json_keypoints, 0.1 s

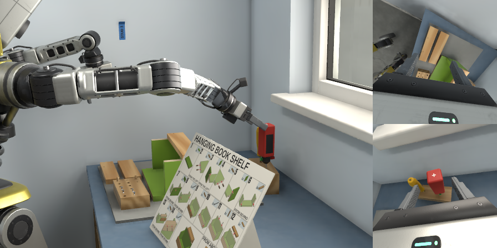R 643 -511 232, 67 -45 -59, -56 -83 -2, 80. L 503 48 299, 18 0 -98, 85 -50 15, 80. Base. Camera -851 -1304 613, 79 57 -22, 58 -81 -3
{"right": {"points": [562.2, -457.5, 302.6, 671.3, -469.5, 232.9, 615.0, -552.4, 231.1]}, "left": {"points": [482.4, 48.0, 416.7, 546.2, 22.5, 306.3, 460.8, 72.8, 290.9]}, "base": [0.0, 0.0, 0.000]}

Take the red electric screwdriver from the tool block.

{"right": {"points": [565.9, -460.0, 292.7, 675.0, -472.0, 222.9, 618.7, -554.9, 221.1]}}
